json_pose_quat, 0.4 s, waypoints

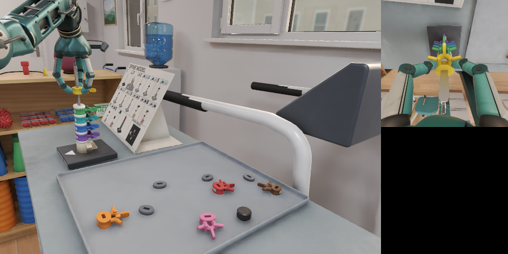R 444 391 1085, 0 0 -100, -47 -88 0, 31, tips 0 -25 152, 22 12 153, -18 10 152. Base. Camera 272 -439 1231, 55 77 -31, 82 -57 4
{"arm": {"position": [0.444, 0.391, 1.085], "rotation": [0.002, -0.970, 0.243, -0.001], "gripper": 0.031, "thumb": [0.000, -0.025, 0.152], "index": [0.022, 0.012, 0.153], "middle": [-0.018, 0.010, 0.152]}, "base": [0.000, 0.000, 0.000]}

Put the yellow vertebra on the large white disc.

{"arm": {"gripper": 0.116, "thumb": [0.000, -0.078, 0.155], "index": [0.063, 0.036, 0.157], "middle": [-0.065, 0.038, 0.155]}}
